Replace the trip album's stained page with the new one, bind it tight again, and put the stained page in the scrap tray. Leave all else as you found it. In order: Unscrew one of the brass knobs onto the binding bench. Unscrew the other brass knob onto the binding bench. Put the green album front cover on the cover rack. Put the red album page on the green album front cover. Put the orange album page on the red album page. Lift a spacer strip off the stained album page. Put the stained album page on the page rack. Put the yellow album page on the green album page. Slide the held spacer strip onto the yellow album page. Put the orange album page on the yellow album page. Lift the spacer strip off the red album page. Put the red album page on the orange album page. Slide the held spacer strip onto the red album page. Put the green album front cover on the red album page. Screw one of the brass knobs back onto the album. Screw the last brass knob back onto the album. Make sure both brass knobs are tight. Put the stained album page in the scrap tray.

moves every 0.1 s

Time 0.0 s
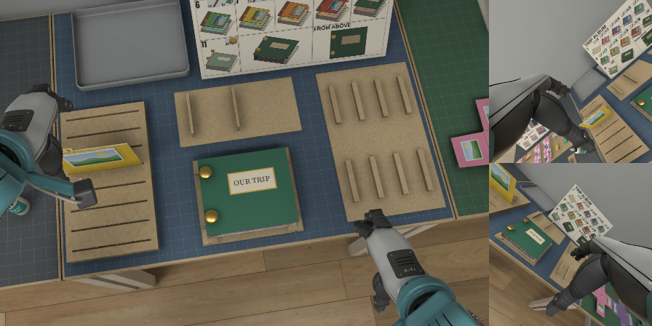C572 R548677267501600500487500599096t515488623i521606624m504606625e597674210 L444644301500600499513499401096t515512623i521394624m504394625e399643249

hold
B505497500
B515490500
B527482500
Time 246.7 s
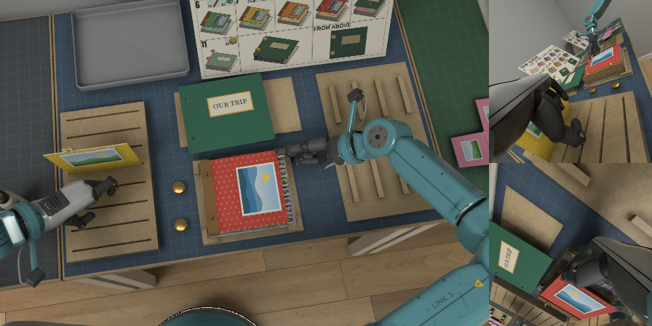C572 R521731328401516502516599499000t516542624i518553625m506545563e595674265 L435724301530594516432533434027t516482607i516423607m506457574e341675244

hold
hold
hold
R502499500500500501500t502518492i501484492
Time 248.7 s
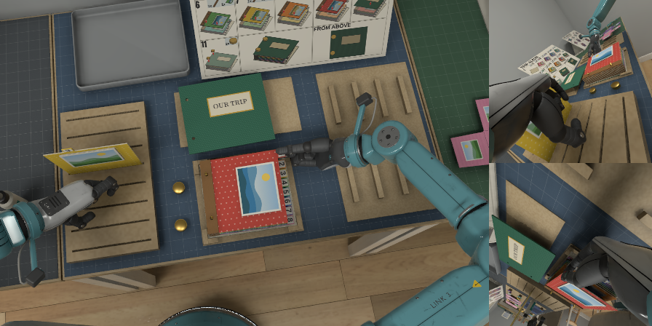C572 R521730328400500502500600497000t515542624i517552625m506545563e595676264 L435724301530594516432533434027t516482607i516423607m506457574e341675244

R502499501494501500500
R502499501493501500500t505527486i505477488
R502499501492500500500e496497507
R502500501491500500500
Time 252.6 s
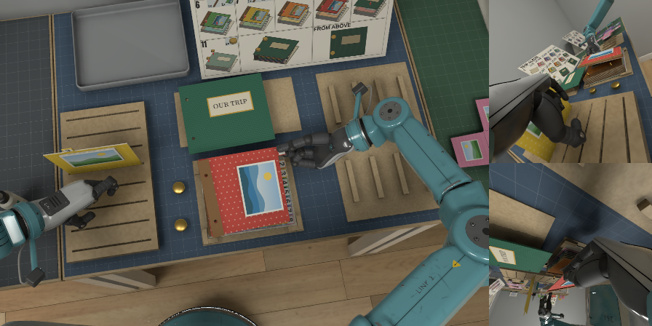C572 R521727329401489501490590457000t512544623i517552625m506545563e589680273 L435723301530594516432533434027t516482607i516423607m506457574e341675244

hold
hold
Rt515538475i508467479
Rt515535478i507470482
Rt514533481i506473485
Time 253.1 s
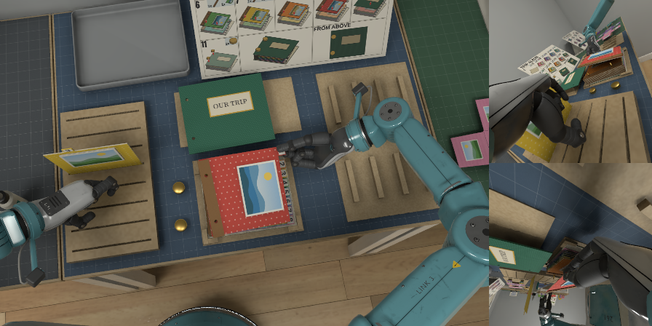C572 R521727329401489501490590457000t512544623i517552625m506545563e589681273 L435724301530594516432533434027t516482607i516423607m506457574e341675244

Rt514531482i505475486
R500500500499500500500t514530483i505476487
R500500500498500500500t514529484i505476488
R500500500497500499500t514528485i505477488e499504500
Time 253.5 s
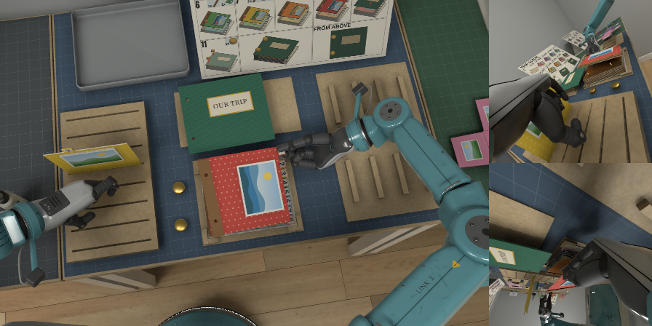C572 R521727329401489502490589456000t513544623i517553625m506545563e589681273 L435724301530594516432533434027t516482607i516423607m506457574e341675244

R500499500497500499500
R500499499497499499500t514528485i505478489
R500499499496499499500
R500499500496500499500t513528485
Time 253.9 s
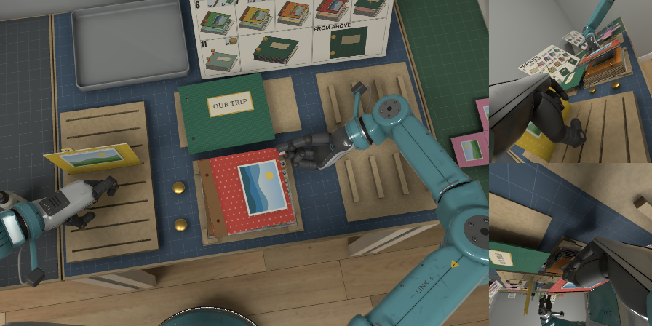C572 R521727329400491501492587451000t514544623i516553625m506545563e588682274 L435724301530594516432533434027t516482607i516423607m506457574e341674244

R500499500496500499500
R500499500496500499500t513527486i504478490
R500499501497500499500
R500499500498500499500
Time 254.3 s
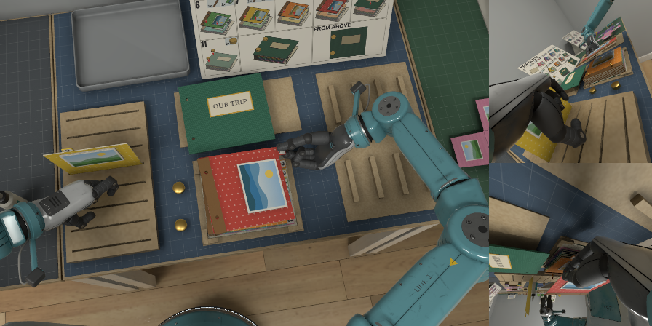C572 R521727329400493502493584447000t515544623i517553625m506545563e588681275 L435724301530594516432533434027t516482607i516423607m506457574e341674244

R500499500498499500500i504477489
hold
hold
hold
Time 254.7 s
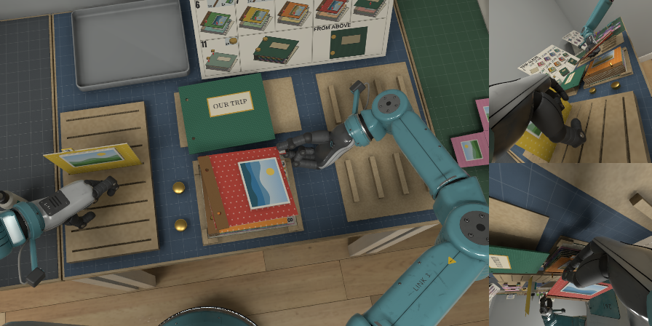C572 R521726329400493501493583445000t515543623i516553625m506545563e587681275 L435724301530594516432533434027t516482607i516423607m506457574e341674244

R500499501500501499500t513527485i505478489
R499498503501501499500
R500497505501501499500
R500497506502501498500
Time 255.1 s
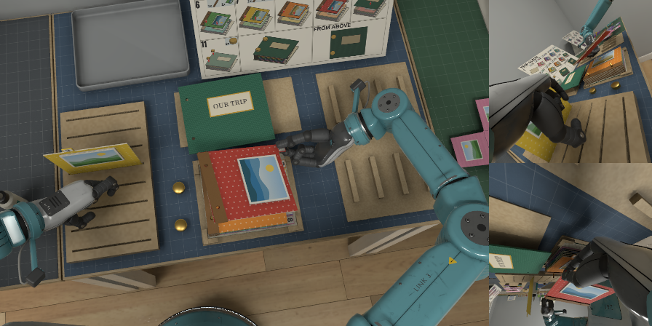C572 R521726330400494502494584446000t516543623i516553625m506545563e587681276 L435724301530594516432533434027t516482607i516423607m506457574e341674244

R500496508502502498500
R500495510503502497500
R500495512503502497500
R500495514503502497500
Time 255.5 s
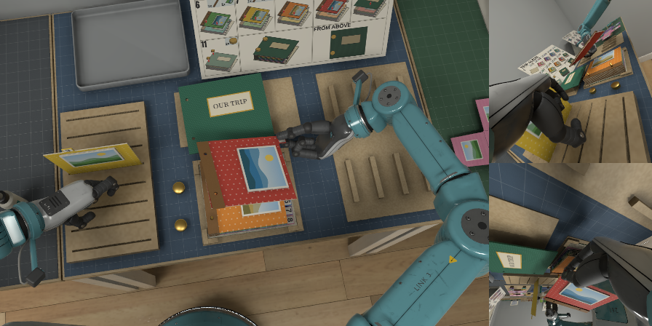C572 R521724334400498505496586450000t516544623i516553625m506545563e587680277 L435724301530594516432533434027t516482607i516423607m506457574e341674244

R500496514504503496500
R499496514504503496500
R499497514503502497500
R499498515503502497500
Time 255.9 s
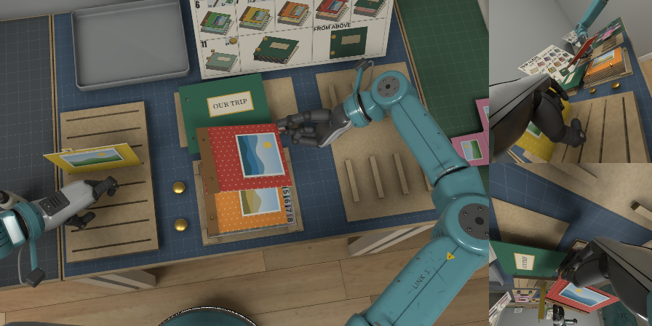C572 R521723340400503508499589454000t517544623i516553625m506545563e585679279 L435724301530594516432533434027t516482607i516423607m506457574e341674244

R498499516503503497500t510527486
R498500516502503497500
R498500515
R498500516500502499500
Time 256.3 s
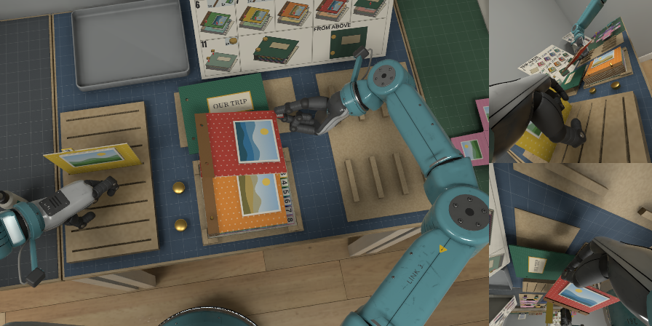C572 R520723347401506511501590457000t517544623i516553625m506545563e582679282 L435724301530594516432533434027t516482607i516423607m506457574e341674244

R498500517500502499500
R498500517500502499500
R498501517500502499500
R498502517500502499500
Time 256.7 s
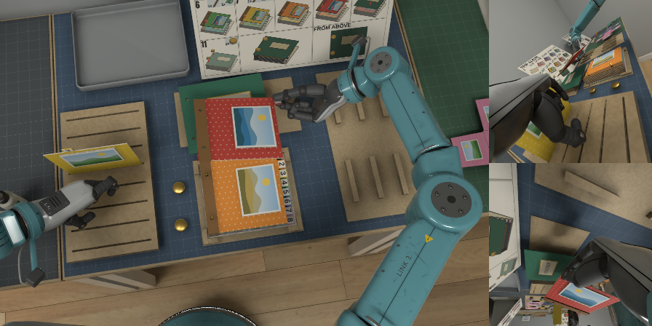C572 R520723355401508514501590457000t517543623i516553625m506545563e576679287 L435724301530594516432533434027t516482607i516423607m506457574e341674244

R498502517500502499500
R498502517500502499500
R498503517500502499500
R497505516500502499500
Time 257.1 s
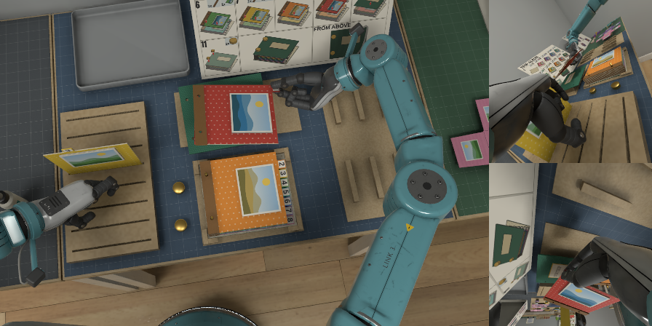C572 R519724362402509517501590457000t517543623i516553625m506545563e567681293 L435724301530594516432533434027t516482607i516423607m506457574e341674244

R497507515500502499500
R498508513500502498500
R499508510
R500508507
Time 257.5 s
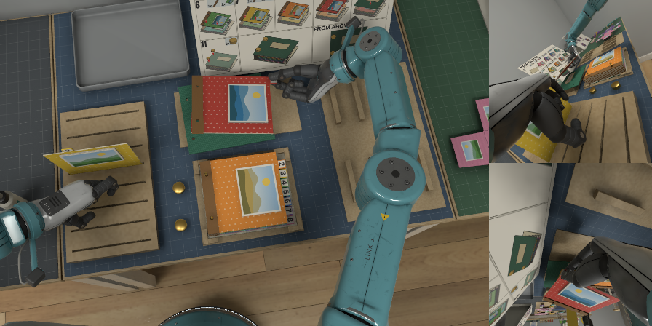C572 R518727367402511519502590457000t517543623i516553625m506545563e557682298 L435724301530594516432532434027t516482607i516423607m506457574e341674244

R500507505501500499500
R500504504
hold
hold
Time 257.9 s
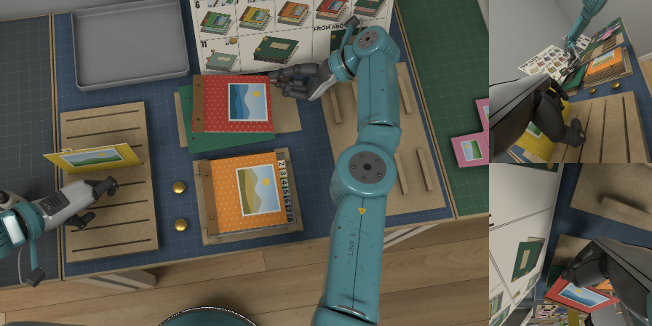C572 R518729369403512519503591458000t517544623i516553625m506545563e548684300 L435724301530594516432533434027t516482607i516423607m506457574e341674244

R500500500
Rt509526486i505477488
hold
hold
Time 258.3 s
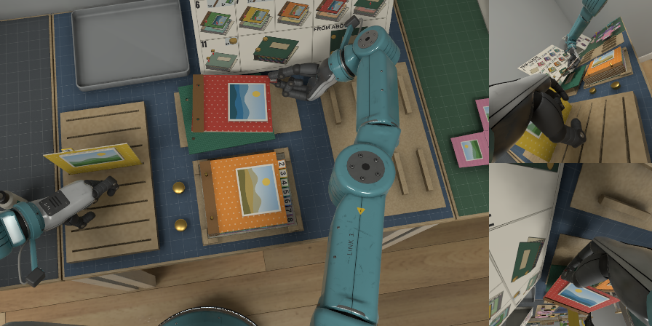C572 R518729369403512519503591458000t517544623i516553625m506545563e548684301 L435724301530594516432533434027t516482607i516423607m506457574e341674244

R500501500500500500500e510500498
R499501500502500499500
R500500499503500499500
R499499499505499499500
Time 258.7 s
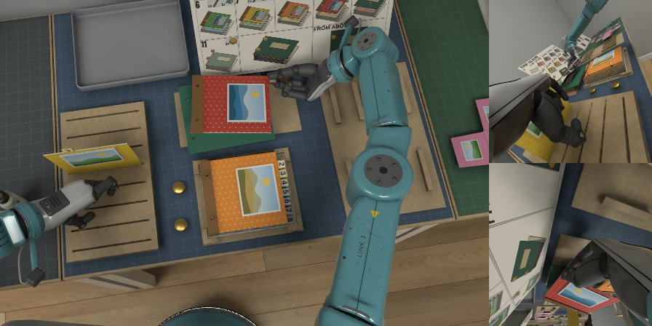C572 R518729369403513519504592460000t517544623i516553625m506545563e556683298 L435724301530594516432533434027t516482607i516423607m506457574e341675244

R499500499506499498500
R499501499506499498500
R500501499506500498500
R499501499506499499500
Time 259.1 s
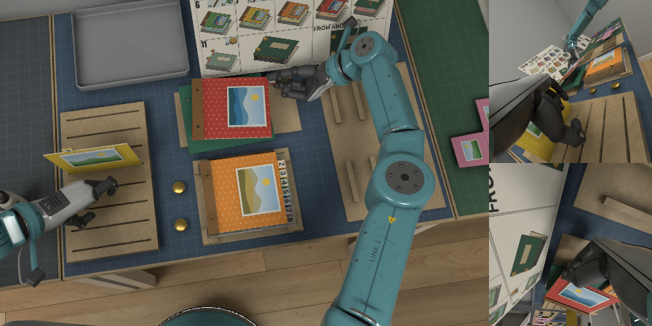C572 R517730369403514519507595468000t517544623i516553625m506545563e563682295 L435724301530594516432533434027t516482607i516423607m506457574e341675244

R499501499507499498500
R499501499507499498500
R500500499506499498500
R500501499506499498500
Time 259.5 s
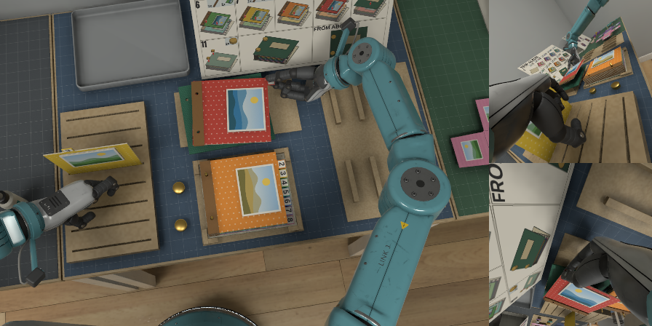C572 R517730368403515519511597478000t517544623i516553625m506545563e567681293 L435724301530594516432533434027t516482607i516423607m506457574e341675244

R499501500506500498500
R500502500505500498500
R500503500502499497500t508526487i505477489
R500504500500500495500
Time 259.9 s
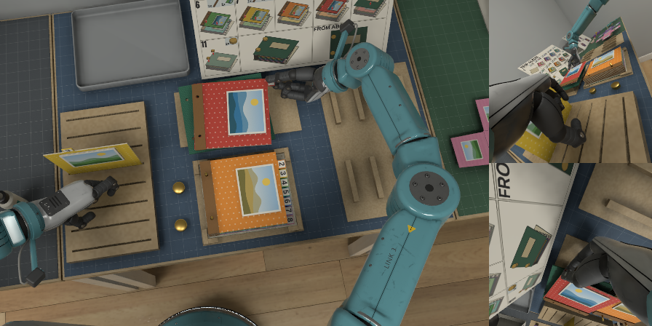C572 R517731368403517519514598484000t517544623i516553625m506545563e570681291 L435724301530594516432533434027t516482607i516423607m506457574e341675244

R500505500499500495500
R500505500499500495500
R500504500499500494500
R499503500499500493500i505476488
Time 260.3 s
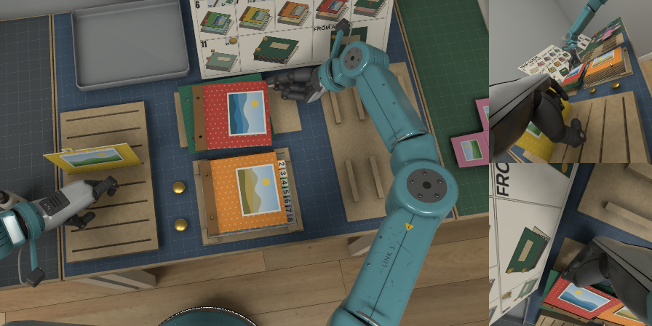C572 R517733368405525519522596483000t517544623i516554625m506545563e569680292 L435724301530594516432533434027t516482607i516423607m506457574e341675244

R499503500498500493500
R499502501498500493500
R500502500499500494500
R500501500499500494500
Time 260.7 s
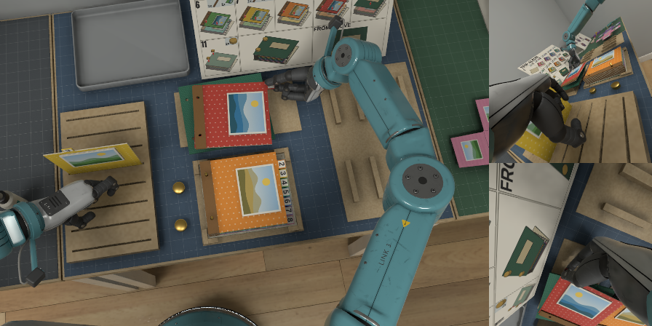C572 R517735368408535518531593481000t517544623i516554625m506545563e567678294 L435724301530594516432533434027t516482607i516423607m506457574e341675244

R500501500499500495500
hold
Rt506525487i505475487
R500500500500500499500
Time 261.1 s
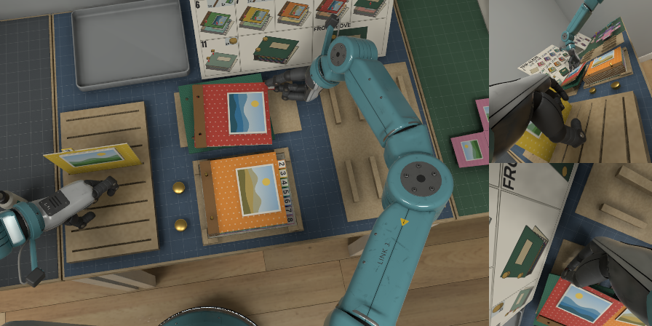C572 R517735368410539518535591481000t517544623i516554625m506545563e567677294 L435724301530594516432533434027t516482607i516423607m506457574e341675244

hold
hold
Rt506522489i504479490
Rt505516493i502484494m500500499
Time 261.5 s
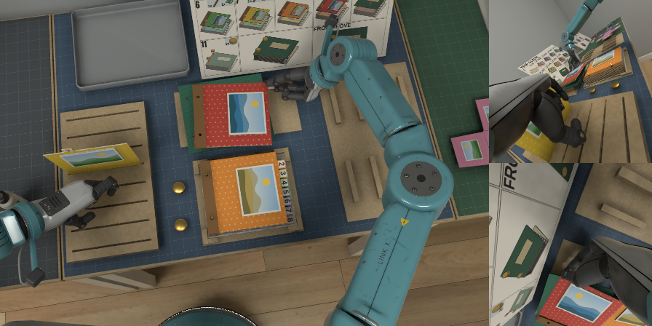C572 R517735368410540518536591481000t517544623i516554625m506545563e567677294 L435724301530594516432533434027t516482607i516423607m506457574e341675244

Rt505513495i502488496
R500499500501499500500t504509496i502490496
Rt503507498i502491497
R500499500502499499500t502506498i501492497
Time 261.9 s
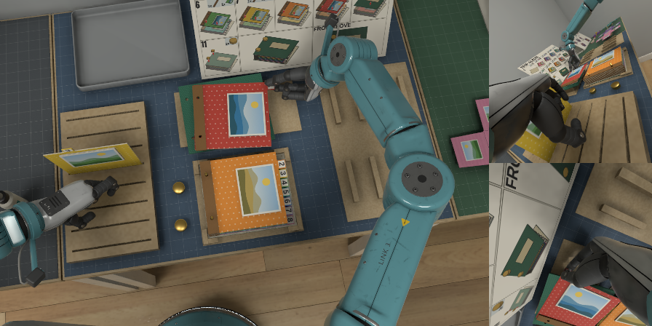C572 R517735368410539517536591482000t517543624i517555626m506545562e567677294 L435724301530594516432533434027t516482607i516423607m506457574e341675244

R500499500503499499500t501505499i500493498
R500499500503499499500t501504499
R500500500503499500500i501494498m500500501
R500500500503499500500
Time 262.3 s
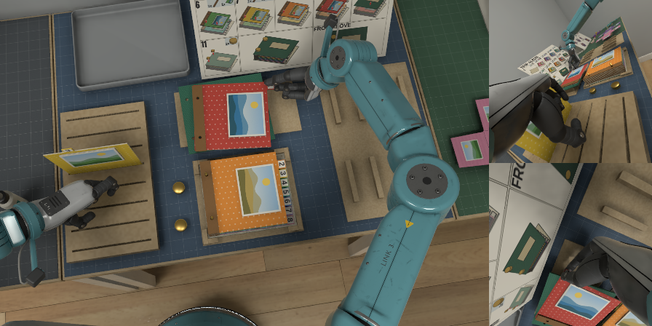C572 R517735368410539518537592487000t516543624i516555626m506545563e568676293 L435724301530594516432533434027t516482607i516423607m506457574e341675244

R500500500502499499500t501504499i501495498m500500502
R500500500501499499500
Rm500500502
hold
hold
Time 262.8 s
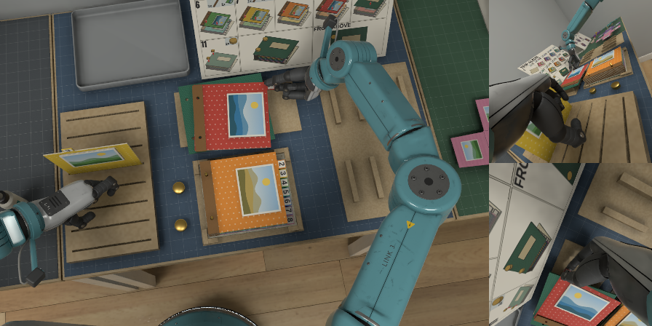C572 R517735368410540518538592489000t516543624i516556626m506545565e569676293 L435724301530594516432533434027t516482607i516423607m506457574e341675244

Rt500502499i500497499
Rt500500499i500499500m500500499
Rt500499500i500501500
Rt500498500i500502500
Rt500498500
Rt501497500i500503500
Rt500493501i499504500m500500502
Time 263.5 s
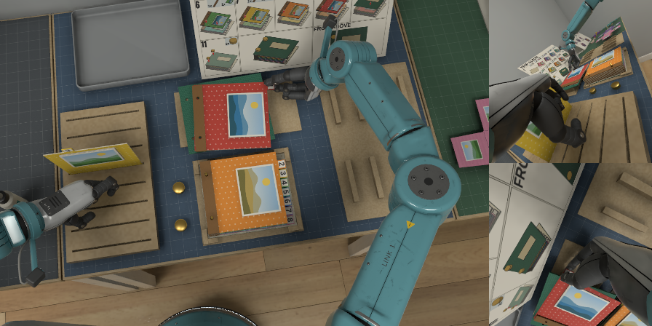C572 R517735368410540517538592489000t516540624i516558626m506545564e569676293 L435724301530594516432533434027t516482607i516423607m506457574e341675244

Ri499502500m500497504
Rm500498505
Rt499498500m500500503
Rm500500502
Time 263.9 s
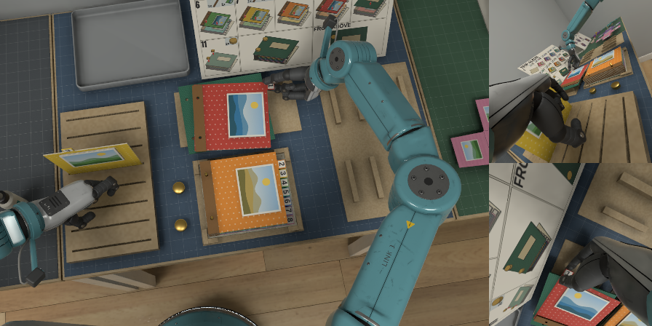C572 R517735368410540517538592489003t515534625i515560626m506543569e569676293 L435724301530594516432533434027t516482607i516423607m506457574e341675244

Rm500500502
Rm500500502
Rm500500502
Rm500500502
Rm500500502
Rm500500502
Rm500501502
R503500499
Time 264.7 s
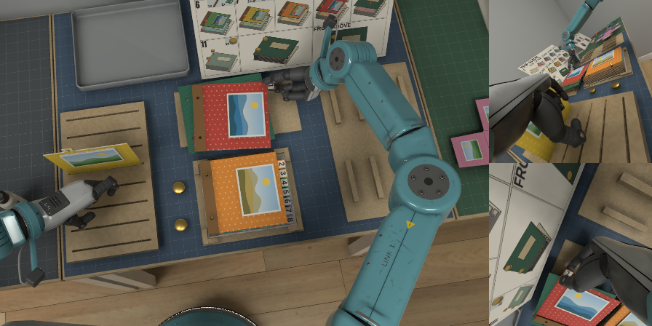C572 R517735368410540517538592489003t515534625i515560626m507543574e569676293 L435724301530594516432533434027t516482607i516423607m506457574e341675244

R506500499
R510500498
R512499497
R514496494500499500500
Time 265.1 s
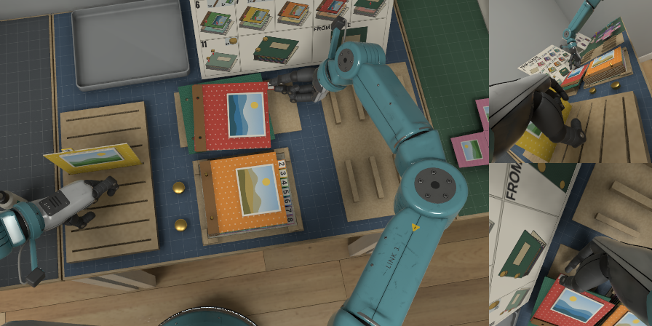C572 R521734367410540517538592489003t515534625i515560626m507544574e571676291 L435724301530594516432533434027t516482607i516423607m506457574e341675244

R515493491500498499500
R514490487501497498500
R510488483501497498500
R508488481500496498500
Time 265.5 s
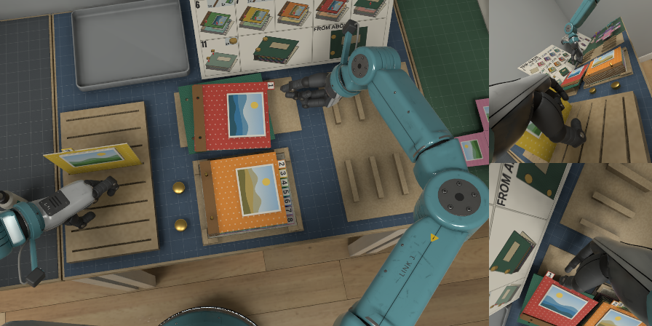C572 R527730361410542514541591491003t515534625i515560626m507544574e578674287 L435724301530594516432533434027t516482607i516423607m506457574e341675244

R507488480500496498500
R505492478500496498500
R504495476500497498500
R504497476500497498500
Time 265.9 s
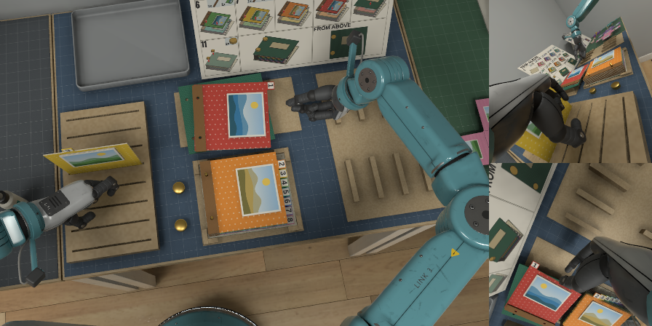C572 R529727351411545510544589494003t515534625i515560626m507544574e585671280 L435724301530594516432533434027t516482607i516423607m506457574e341675244

R503497477500497498500
R502497477500497498500
R502497476500497499500e512494485
R502498476500497499500
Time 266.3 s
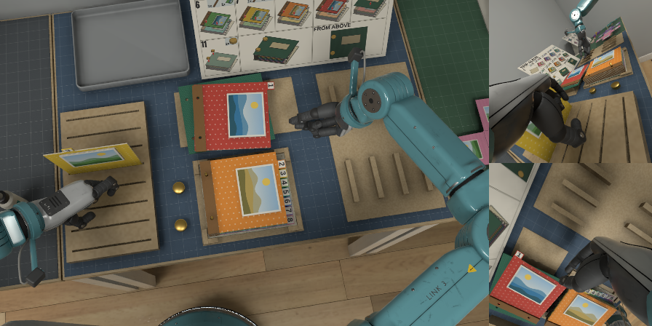C572 R530726341412547507547588496003t515534625i515560626m507544574e590669273 L435724301530594516432533434027t516482607i516423607m506457574e341675244

R501498476500497498500
R501498477500497498500
R500498478500497499500
R499499481
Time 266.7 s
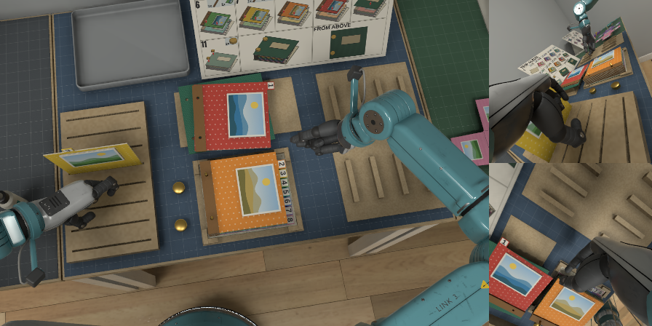C572 R530725331413549504549587498003t515534625i515560626m507544574e595669267 L435724301530594516432533434027t516482607i516423607m506457574e341675244

R499500485500498499500
R500500489
R500500492
R500500496
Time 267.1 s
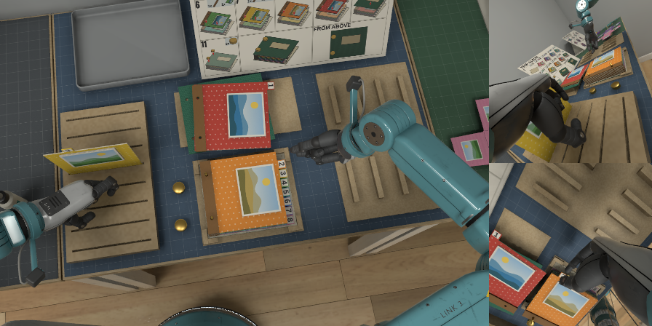C572 R530725326413550503550587499003t515534625i515560626m507544574e596669263 L435724301530594516432533434027t516482607i516423607m506457574e341675244

hold
R500500500
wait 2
Rt500498500i500502500
Rt500489502i500514502m499501510
Rt500473502i502529502m498513533
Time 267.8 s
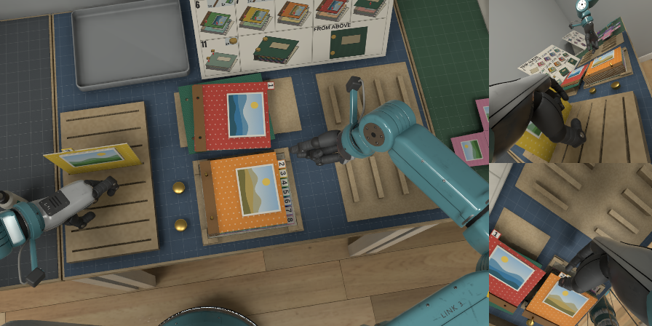C572 R530725326413550502550587499013t515528626i515568627m506544581e597669263 L435724301530594516432533434027t516482607i516423607m506457574e341675244

Rt500462499i502537499m496543547
Rt500465496i505532496m498557538
Rt500478496m500544517
Rm501524502
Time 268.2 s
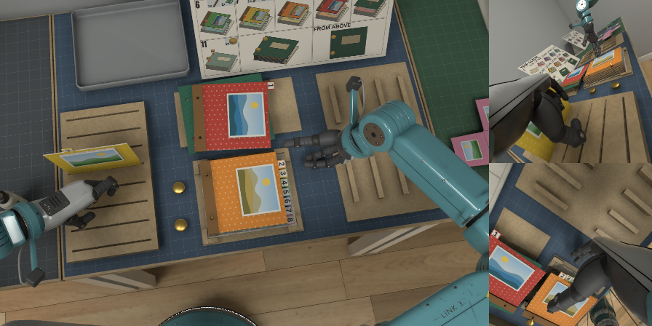C572 R530725326413550502550587499096t515490623i520605624m504598626e597669263 L435724301530594516432533434027t516482607i516423607m506457574e341675244

Rm501511499
Ri501500500
Rm500503500
hold
Rt502504501i501501499m500496500
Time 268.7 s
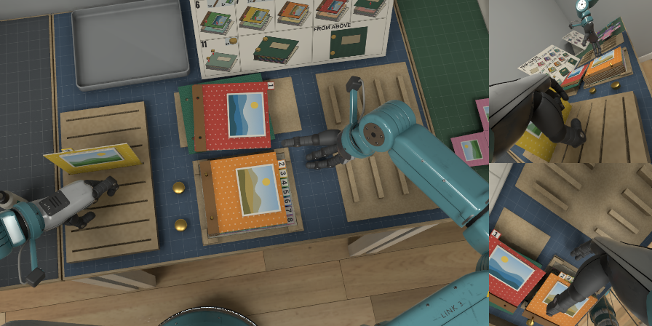C572 R530725326413550502550587499096t515488623i521605624m504606625e597669263 L435724301530594516432533434027t516482607i516423607m506457574e341675244

Rt502507502i501496502m499496501
Rt500505501i501496501m499496500
Rt500505501m499496500
Rt500505501i500496501m500496500
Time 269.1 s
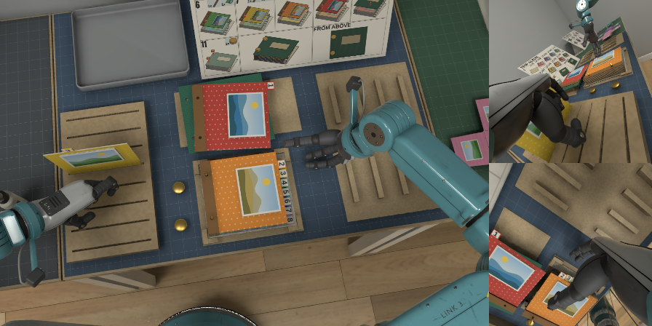C572 R530725326413550502550587499091t516495624i522601625m503601625e597669263 L435724301530594516432533434027t516482607i516423607m506457574e341675244

Rt500505501i500496501m500496500
Rt500505501m500496500
Rt500505501i500496501m500496500
Rt501505501i500496501m500496500
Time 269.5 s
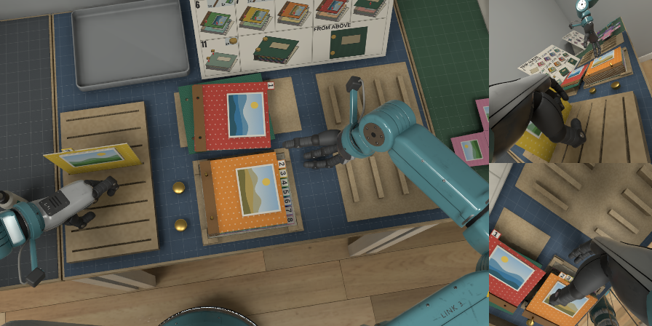C572 R530725326413550502550587499080t516501626i522597626m503596625e597669263 L435724301530594516432533434027t516482607i516423607m506457574e341675244

Rt501505501i500496501m500496500
Rt501505501i500496501m500496500
Rt501505501i500496501m500496500
Rt501505501i500496501m500496500
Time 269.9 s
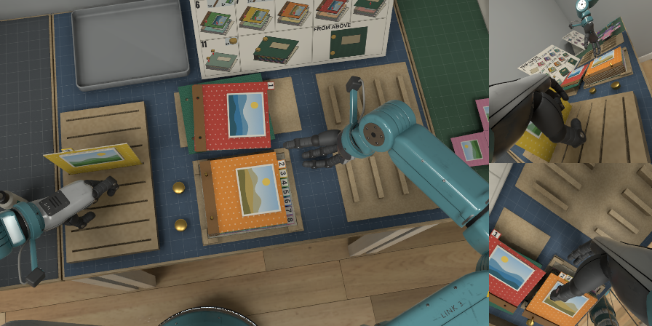C572 R530725326413550502550587499069t517507627i522592628m503591625e597669263 L435724301530594516432533434027t516482607i516423607m506457574e341675244

Rt504531498i499489500m501485500
Ri499491500m501485500
Rt503524497i500493500m500486500
Ri500493499m500492500
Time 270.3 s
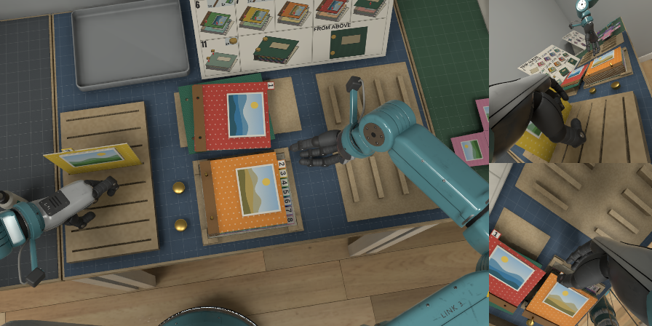C572 R530725326413550502550587499027t521536625i521582628m504575626e597669263 L435724301530594516432533434027t516482607i516423607m506457574e341675244

Ri500493499
Ri500494499
Ri500494498
hold
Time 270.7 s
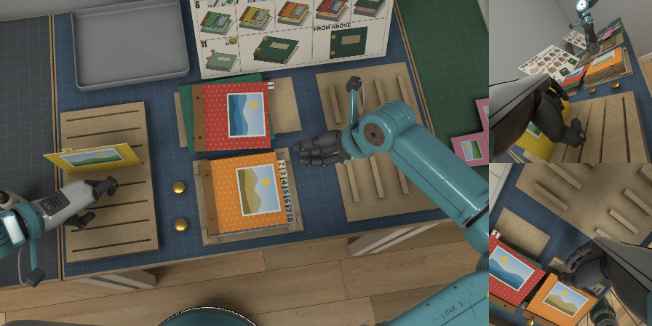C572 R530725326413550502550587499019t521538625i521572626m504572626e597669263 L435724301530594516432533434027t516482607i516423607m506457574e341675244

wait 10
Rt495509497
hold
hold
Rt499503499
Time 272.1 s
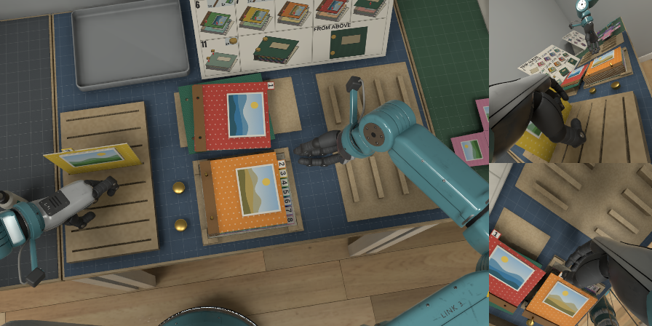C572 R530725326413550502550587499010t517547622i521571625m504572626e597669263 L435724301530594516432533434027t516482607i516423607m506457574e341675244

hold
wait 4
R499502501500498500500
R498504501499497500500
R496507501499495499500
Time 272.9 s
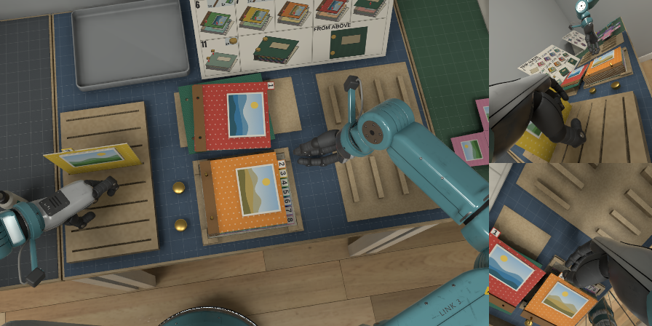C572 R529726327413550499550587500009t517547622i521571625m504572626e596669264 L435724301530594516432533434027t516482607i516423607m506457574e341675244

R494508502500494499500
R493509502500493500500
R493510501500493500500
R494509500500494500500
